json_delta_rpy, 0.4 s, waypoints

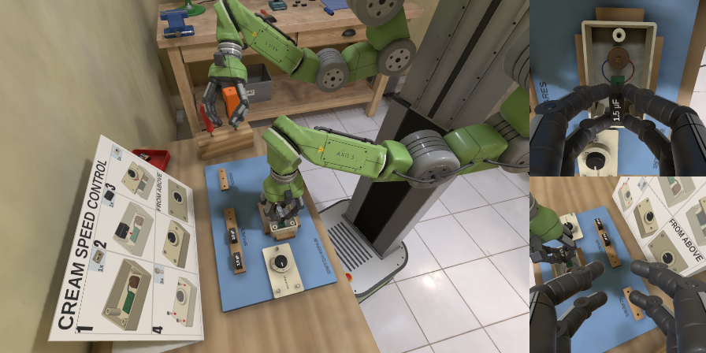R 496 -207 248, 43 57 -70, 79 -61 0, 25, tips 18 -20 146, 18 20 147, -18 20 147, -18 -20 146. L 454 -2 71, 0 0 -100, -96 28 0, 10, tips 19 11 146, 18 -15 146, -18 -13 146, -18 13 146. Base. Camera 669 302 655, -31 -56 -77, -86 50 -2

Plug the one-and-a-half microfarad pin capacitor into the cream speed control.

{"right": {"position": {"x": -0.6, "y": 0.2, "z": 0.4}, "thumb": {"thumb_x": 0.6, "thumb_y": -0.7, "thumb_z": -0.3}, "index": {"index_x": 0.0, "index_y": 0.3, "index_z": -0.7}, "middle": {"middle_x": 0.0, "middle_y": -0.2, "middle_z": -0.3}, "ring": {"ring_x": 0.0, "ring_y": 0.3, "ring_z": 0.2}}, "left": {"position": {"x": -0.3, "y": 0.6, "z": -8.1}, "rotation": {"roll": 0.5, "pitch": 0.2, "yaw": -3.5}, "grip": 0.00, "thumb": {"thumb_x": -0.3, "thumb_y": -18.8, "thumb_z": -9.2}, "index": {"index_x": 0.0, "index_y": 27.6, "index_z": -14.5}, "middle": {"middle_x": 0.0, "middle_y": 27.0, "middle_z": -14.3}, "ring": {"ring_x": 0.0, "ring_y": -27.4, "ring_z": -14.5}}}
